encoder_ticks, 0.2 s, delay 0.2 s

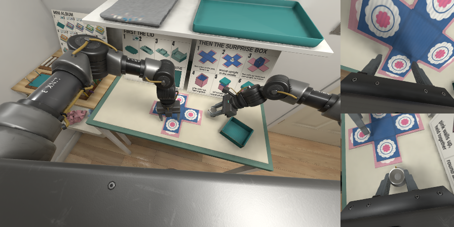R joints 68 52 -88 105 -48 1 58, 499 -211 55, 12 56 -82, 98 -19 0, 36. L joints 85 5 -108 95 -68 -3 3, 450 25 38, -7 -7 -100, 8 -99 6, 80. Torso joints 754. Base. Head 3 59. Camera 118 2 635, 52 3 -85, 6 -100 0
2821,2634,1047,3241,1505,2054,2707,36,3015,2109,820,3128,1274,2018,2086,80,754,0,0,2048,2087,2716

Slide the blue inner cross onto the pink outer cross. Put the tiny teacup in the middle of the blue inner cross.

2821,2570,1055,3248,1495,2006,2760,27,2951,2290,911,3177,1325,2041,2331,19,755,0,0,2048,2086,2716
